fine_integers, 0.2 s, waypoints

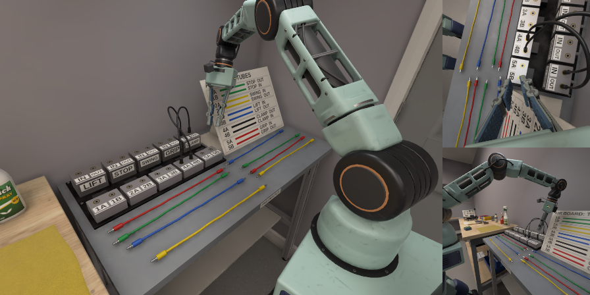R 551 -201 156, -13 35 -93, 94 34 0, 20. Base. Camera 42 395 518, 53 -67 -52, -77 -64 4
55116,-20086,15570,-16198,-23034,-3076,2012,0,0,0

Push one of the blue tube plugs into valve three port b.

52894,-21718,12547,-16849,-20186,-5244,2013,-19,-2,0
